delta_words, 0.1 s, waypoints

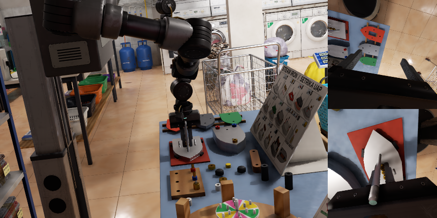R 23 541 1354, 0 100 -1, -100 0 -1, 13. L 2 255 1745, 0 100 0, -2 0 100, 110. Base. Camera 582, -3 28 96, 99 12 0

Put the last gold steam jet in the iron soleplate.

R down 7 tipaway 0 close 10 L down 1
